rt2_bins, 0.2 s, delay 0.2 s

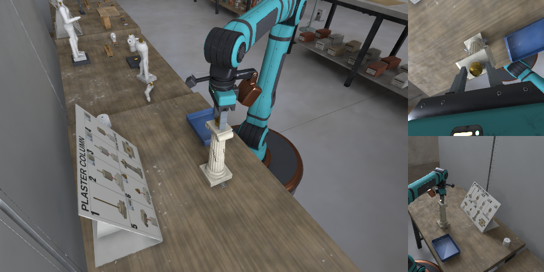R 472 93 264, 0 0 -100, -54 -84 0, 42. Camera 913 439 717, -54 -50 -68, -69 72 2

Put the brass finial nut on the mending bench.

0 128 127 128 128 129 56 157
